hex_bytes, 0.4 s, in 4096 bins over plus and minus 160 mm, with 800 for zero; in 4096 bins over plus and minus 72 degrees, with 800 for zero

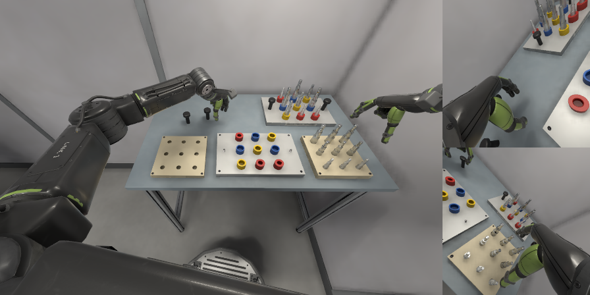R 471 359 380, 0 100 0, -25 0 97, 96, tips 15 -12 123, 24 105 124, 6 106 125, -10 40 66, -22 39 60. L -4 459 569, 1 100 0, -43 0 -90, 55, tips 15 -12 124, 24 -82 125, 6 -82 125, -10 -41 65, -22 -39 59. Base. Camera 551, 0 77 63, 100 0 0

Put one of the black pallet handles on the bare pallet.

80080080080080080000080080080080080080080080080080080080080080080047E6948227F98047686C08008008008008008008008008007FE811811800800800800800800
